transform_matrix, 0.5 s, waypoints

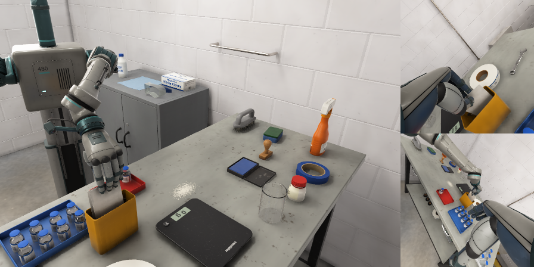R 489 -250 324, 0 0 -100, 71 70 0, 93, tips 15 -10 122, 21 103 119, 4 105 123, -13 105 119, -28 101 98. L 805 22 166, 22 2 -98, -97 -10 -22, 0, tips 15 -40 121, 22 -56 121, 4 -54 122, -13 -52 119, -28 -53 107. Camera 1396 -60 591, -77 45 -45, 50 87 2
right matrix: -0.704 0.710 0.005 0.489 0.710 0.704 -0.002 -0.250 -0.004 0.002 -1.000 0.324; gripper: 0.093; thumb: 0.015 -0.010 0.122; index: 0.021 0.103 0.119; middle: 0.004 0.105 0.123; ring: -0.013 0.105 0.119; little: -0.028 0.101 0.098
left matrix: 0.102 -0.971 0.215 0.805 -0.995 -0.099 0.025 0.022 -0.003 -0.217 -0.976 0.166; gripper: 0.000; thumb: 0.015 -0.040 0.121; index: 0.022 -0.056 0.121; middle: 0.004 -0.054 0.122; ring: -0.013 -0.052 0.119; little: -0.028 -0.053 0.107

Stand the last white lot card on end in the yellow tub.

right matrix: -0.704 0.710 0.005 0.489 0.710 0.704 -0.002 -0.250 -0.005 0.002 -1.000 0.324
left matrix: 0.102 -0.971 0.214 0.804 -0.995 -0.100 0.024 0.035 -0.002 -0.216 -0.976 0.161; thumb: 0.015 -0.054 0.115; index: 0.021 -0.049 0.120; middle: 0.004 -0.050 0.121; ring: -0.012 -0.050 0.119
